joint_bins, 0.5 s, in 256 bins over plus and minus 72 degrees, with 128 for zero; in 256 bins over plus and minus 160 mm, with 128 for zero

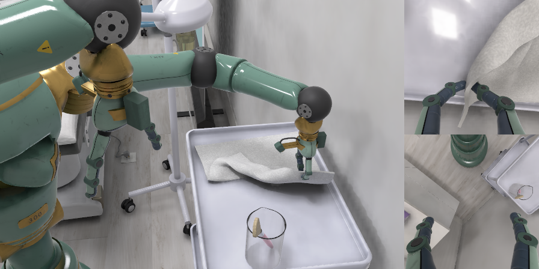R joints 142 12 -104 78 136 -98 -27, 358 11 1224, 0 0 -100, 0 100 0, 83, tips 0 -50 96, 0 49 97. L joints 59 72 -53 77 80 -90 -40, 387 439 923, 0 0 -100, -74 67 -1, 2, tips 0 3 95, 0 -10 96. Torso joints 382. Camera 652 -213 1535, -51 62 -60, 78 63 -1

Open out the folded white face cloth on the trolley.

128 128 128 128 128 128 128 255 128 128 128 128 128 128 130 116 119 119 124 137 132 2 128 128 128 128 128 128 128
